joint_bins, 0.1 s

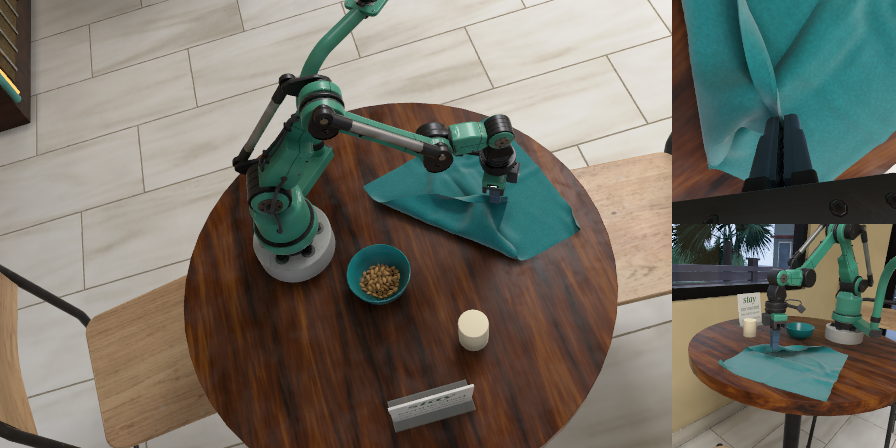R joints -38 36 132 0 90 23, 287 228 798, 0 0 -100, -27 96 0, 2. Camera 560 -387 1866, -39 35 -85, 84 52 -17

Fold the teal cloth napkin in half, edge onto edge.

126 137 124 128 128 130 6
